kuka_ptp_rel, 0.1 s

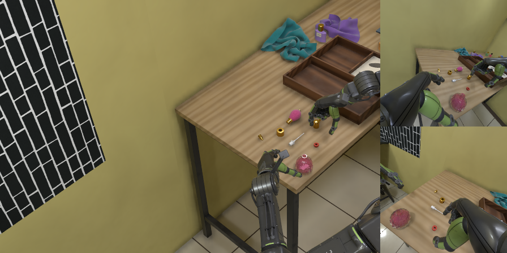R joints 73 47 -79 111 -125 59 -113, 508 -94 92, -5 31 -95, 99 15 0, 38, tips 15 11 124, 15 83 125, 6 43 74, -10 40 66, -21 40 60. L joints 36 52 -43 108 81 -41 41, 483 108 92, -13 -78 -62, -99 16 0, 96, tips 15 9 124, 24 -103 125, 6 -103 126, -10 -40 66, -21 -40 59. Torso joints 388. Base. Camera -341 1044 1484, 59 -42 -69, -66 -74 -12

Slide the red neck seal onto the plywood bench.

R: PTP_REL {A1 0.74, A2 1.56, A3 0.63, A4 1.83, A5 1.26, A6 0.86, A7 -0.07}
R: GRIP(46.9)
R: SET_thumb({thumb_x 0.0, thumb_y -1.9, thumb_z 0.0})
R: SET_index({index_x 0.0, index_y 1.7, index_z 0.0})
L: PTP_REL {A1 -0.56, A2 2.28, A3 1.39, A4 0.86, A5 2.77, A6 -0.28, A7 -1.33}
